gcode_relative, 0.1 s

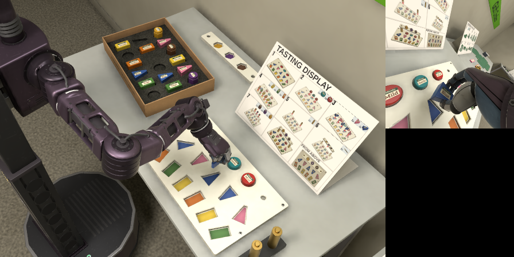R 336 -526 103, 0 1 -100, 24 -97 -1, 22, tips 13 22 104, 21 58 105, 6 55 104, -8 36 47, -18 35 43. Base. Camera -200 -978 1119, 43 45 -78, 73 -69 0

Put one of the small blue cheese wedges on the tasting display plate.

G91 G1 X-5.7 Y-17.4 Z-4.3 A0.0 B-0.3 C-4.2 S7.2
